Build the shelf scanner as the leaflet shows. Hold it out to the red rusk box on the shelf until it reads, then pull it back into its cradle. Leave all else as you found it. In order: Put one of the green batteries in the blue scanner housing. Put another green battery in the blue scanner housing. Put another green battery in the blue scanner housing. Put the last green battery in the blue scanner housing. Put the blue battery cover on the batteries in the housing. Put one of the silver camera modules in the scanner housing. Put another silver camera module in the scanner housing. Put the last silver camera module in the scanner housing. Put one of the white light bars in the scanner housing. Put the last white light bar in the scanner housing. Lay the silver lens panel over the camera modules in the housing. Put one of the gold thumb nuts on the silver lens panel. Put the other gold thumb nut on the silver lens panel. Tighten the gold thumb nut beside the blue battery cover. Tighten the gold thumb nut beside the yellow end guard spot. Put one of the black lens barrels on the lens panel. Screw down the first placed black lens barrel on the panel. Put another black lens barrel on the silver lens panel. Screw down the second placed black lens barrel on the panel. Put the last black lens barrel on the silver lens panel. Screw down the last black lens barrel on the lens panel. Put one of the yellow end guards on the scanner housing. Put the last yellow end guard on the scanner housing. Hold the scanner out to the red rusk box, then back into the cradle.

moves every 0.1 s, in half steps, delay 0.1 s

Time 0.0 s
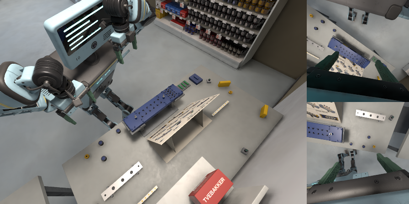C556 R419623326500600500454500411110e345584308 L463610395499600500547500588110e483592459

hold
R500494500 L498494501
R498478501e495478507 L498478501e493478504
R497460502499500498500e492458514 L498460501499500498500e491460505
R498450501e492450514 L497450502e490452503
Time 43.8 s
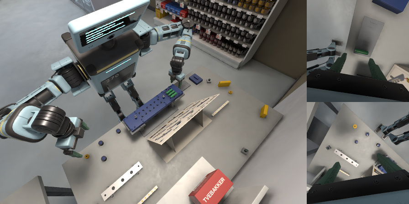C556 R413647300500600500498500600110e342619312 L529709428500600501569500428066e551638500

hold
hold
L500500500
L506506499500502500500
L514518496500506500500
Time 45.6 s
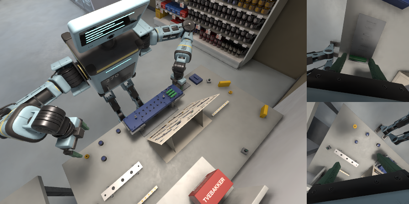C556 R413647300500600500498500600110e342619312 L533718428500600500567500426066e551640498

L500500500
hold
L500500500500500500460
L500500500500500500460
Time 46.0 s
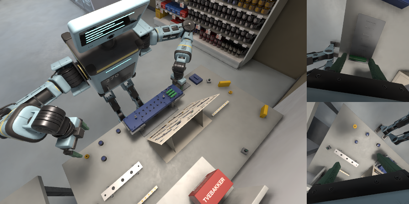C556 R413647300500600500498500600110e342619312 L533718428500600500566500425066e551640498

L500500500500500500460
L500500500500500500490
L500496500500500500490
L500478500500500500490
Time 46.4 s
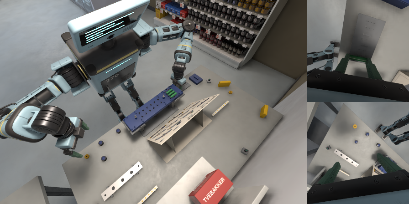C556 R413647300500600500498500600110e342619312 L533718428500600500566500425049e551640498

L500454500500504500500
L500418500500524500500
L498388499500548500500
L497376497503568500500e499464507
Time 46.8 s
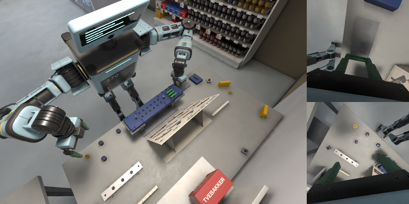C556 R413647300500600500498500600110e342619312 L533708427500600500560500420049e550637501

L492378491503584500500e506462489
L475396467503596500500
L456422443503600500500
L440452419502598501500
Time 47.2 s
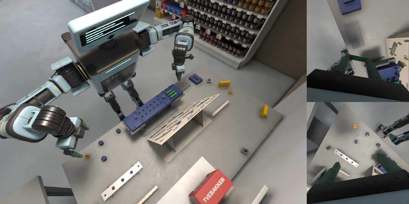C556 R413647300500600500498500600110e342619312 L530683424501600500505500400049e552630498

L431480404502592501500
L433494409500580500500e514480366
L440500422500566500500e503486386
L458508444499546502500e498494423
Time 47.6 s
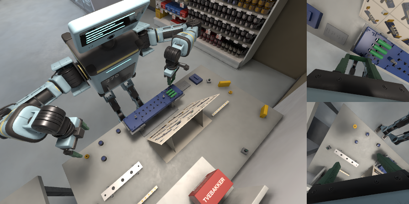C556 R413647300500600500498500600110e342619312 L518676408500600501446501416049e557625470

L475514467499526502500
L490510487499512502500
hold
L500500500
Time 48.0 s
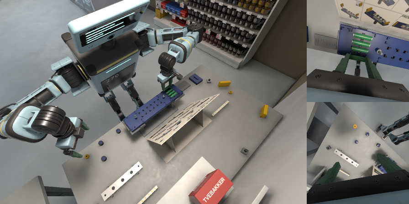C556 R413647300500600500498500600110e342619312 L510678397500600500423500436049e557625458

hold
hold
L501506498
L503514497
L501518498
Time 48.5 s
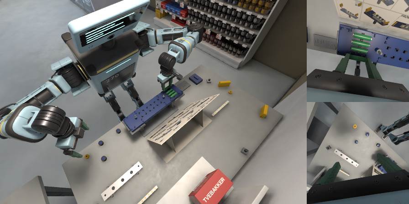C556 R413647300500600500498500600110e342619312 L510679397500600500423500436049e557625459

L501518498
L502516501
L500512500
L500506500
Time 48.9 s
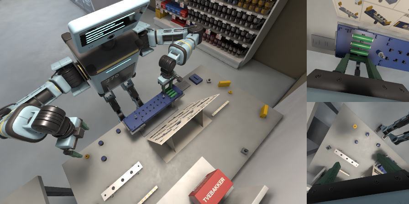C556 R413647300500600500498500600110e342619312 L511682397500600500423500436049e557627458

hold
hold
L500510500
L500514500
L500518500
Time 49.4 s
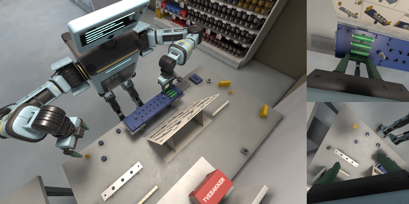C556 R413647300500600500498500600110e342619312 L511682397500600500423499436049e557627459

L500520500
L500512500
L500504500
L500500500
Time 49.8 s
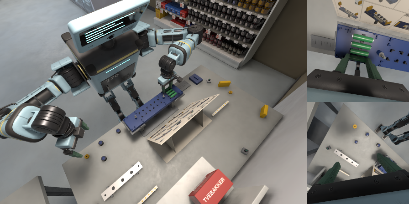C556 R413647300500600500498500600110e342619312 L511683397500600500423500436049e557627458

hold
hold
L499502502500500500510
L499502502500500500509
L500500500
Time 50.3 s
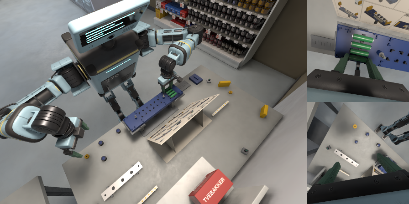C556 R413647300500600500498500600110e342619312 L511683397500600500423500436058e557627458

hold
L500486500
L500462500
L522456521
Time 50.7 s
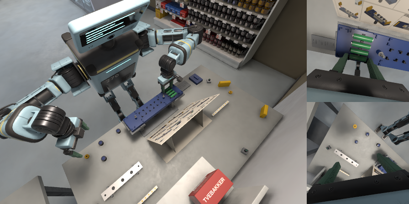C556 R413647300500600500498500600110e342619312 L511681397500600500423500436058e557627458

L560470557
L586494581e497508630
L588514585e485514628
L583528579501502498500
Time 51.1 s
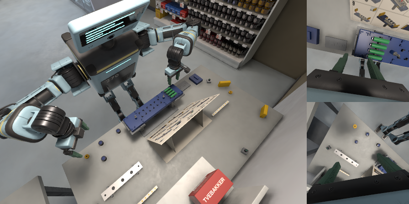C556 R413647300500600500497500600110e342619312 L524676409500600499423499436058e557626476

L580536576
L580540576501502498500
L580542576
L580542576
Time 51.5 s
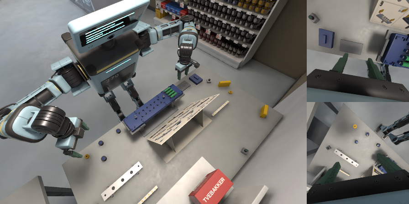C556 R413647300500600500498500600110e342619312 L541684426500600500422500438058e551631500

L578544575502502501500
L577544574
L578544575501502498500
L572546570
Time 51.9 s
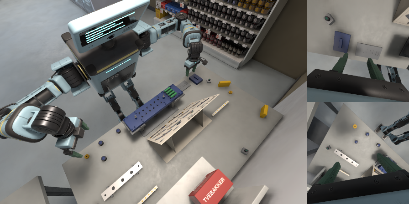C556 R413647300500600500498500600110e342619312 L558693443499600500421499438058e542634516

L560550557
L539548537
L519540518
L508526506
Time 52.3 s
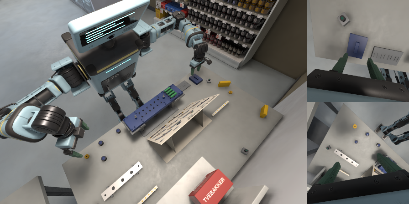C556 R413647300500600500498500600110e342619312 L570704454500600500421500439058e537634521

L502512501
hold
hold
L510514490500502500472
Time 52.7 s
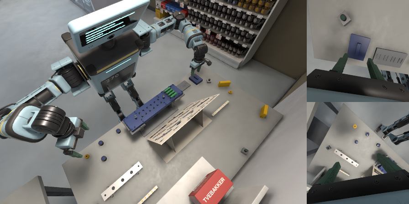C556 R413647300500600500498500600110e342619312 L570706454500600500421500439058e538634521

L518526484500504500500
L517536486
L510538490
L504532495
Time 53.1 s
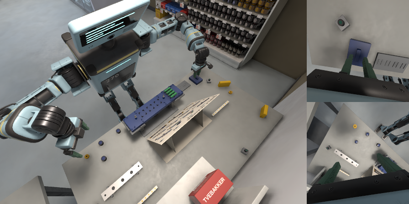C556 R413647300500600500498500600110e342619312 L573712451500600500420500440030e540635518

L500522500
L500512500
hold
hold
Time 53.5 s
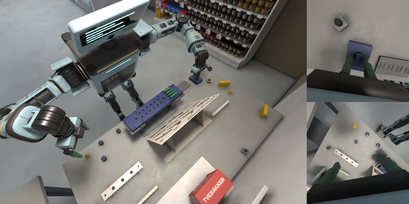C556 R413647300500600500498500600110e342619312 L573716451500600500420500440030e542636516

hold
L500500500500500500470
hold
hold
hold
